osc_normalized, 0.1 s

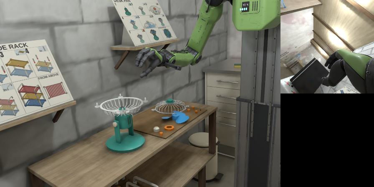R 524 -235 436, 88 6 -47, 43 28 86, 38, tips 15 20 125, 23 74 126, 6 73 125, -10 40 66. Base. Camera 1187 445 613, -66 -70 -27, -71 70 -7

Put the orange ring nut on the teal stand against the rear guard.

[-0.053, -0.027, -0.105, -0.011, 0.077, 0.000, 0.09, -0.001, -0.035, 0.000, 0.000, 0.031, 0.000, 0.000, 0.035, -0.001, 0.000, 0.000, 0.000, 0.001, 0.000, -0.001]
